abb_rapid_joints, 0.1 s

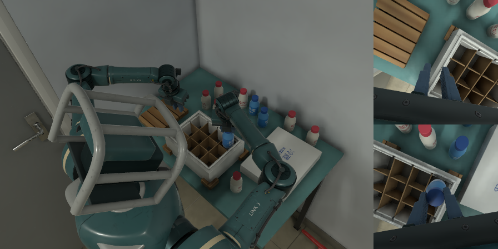R joints 84 -3 -85 69 -106 80 -145, 513 119 958, 21 16 -97, 60 -80 0, 29. L joints 104 68 -110 108 -95 76 -123, 459 347 958, 16 5 -99, 28 -96 0, 20. Torso joints 405. Base. Camera -46 -377 1883, 39 52 -76, 73 -68 -9
T_ROB_R: MoveAbsJ [83.9,-3.1,-85.3,69.0,-106.2,80.1,-144.8], vmax, fine, tool0;
T_ROB_R: g_MoveTo 29.0;
T_ROB_L: MoveAbsJ [104.3,67.8,-110.5,108.1,-95.4,76.2,-123.3], vmax, fine, tool0;
T_ROB_L: g_MoveTo 19.8;
Set_torso [405.2];
Set_base [0.0,0.0,0.0];

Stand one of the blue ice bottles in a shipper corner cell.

T_ROB_R: MoveAbsJ [81.0,-3.2,-87.5,68.1,-108.1,77.0,-144.7], vmax, fine, tool0;
T_ROB_R: g_MoveTo 0.0;
T_ROB_L: MoveAbsJ [104.3,67.8,-110.5,108.1,-95.4,76.2,-123.2], vmax, fine, tool0;
Set_base [-0.1,0.2,0.0];
